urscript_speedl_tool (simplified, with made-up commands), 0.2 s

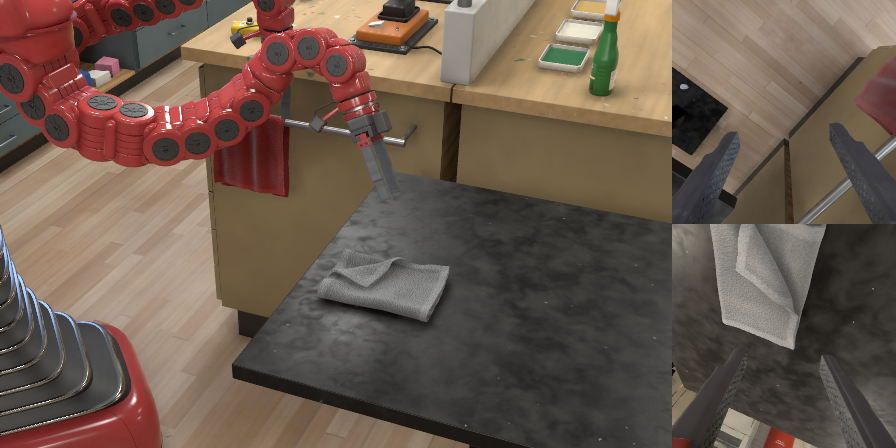R 91 802 1471, 34 86 -39, 29 30 91, 65. L -124 811 1865, 0 100 0, -38 0 92, 80. Camera 1702, 0 51 86, 100 0 0

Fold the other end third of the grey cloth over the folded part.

right: speedl(in_tool([0.031, -0.069, 0.080, -0.51, -0.05, -0.44]), a=5)
right: rq_move(60)
left: speedl(in_tool([0.000, 0.000, 0.000, 0.00, 0.00, 0.00]), a=5)
left: rq_move(0)
